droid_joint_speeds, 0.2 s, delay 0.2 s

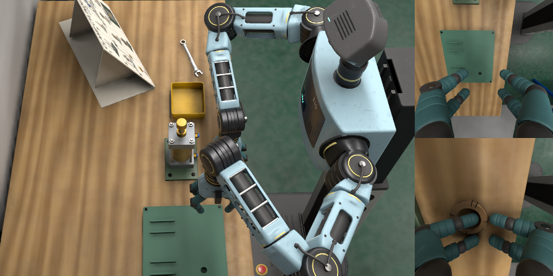R joints 79 23 -106 116 -109 76 97, 320 -24 -7, 0 0 -100, -100 0 0, 14, tips 19 -15 109, 19 15 109, -19 15 109, -19 -15 109. L joints 100 65 -77 120 -75 106 -123, 388 244 255, 0 0 -100, -100 0 0, 49, tips 19 33 131, 19 -33 131, -19 -33 131, -19 33 131. Torso joints 745. Base. Camera 497 816 1447, -7 -54 -84, -100 6 5

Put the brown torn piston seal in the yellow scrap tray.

[0.00, 0.00, 0.00, 0.00, 0.00, 0.00, 0.00, 0.98, 0.000, 0.006, -0.001, 0.000, -0.005, 0.000, 0.000, 0.000, 0.000, 0.000, 0.000, 0.000, 0.00, 0.00, 0.00, 0.00, 0.00, 0.00, 0.00, 0.56, 0.000, 0.000, 0.000, 0.000, 0.000, 0.000, 0.000, 0.000, 0.000, 0.000, 0.000, 0.000, 0.000, 0.000, 0.000, 0.00]
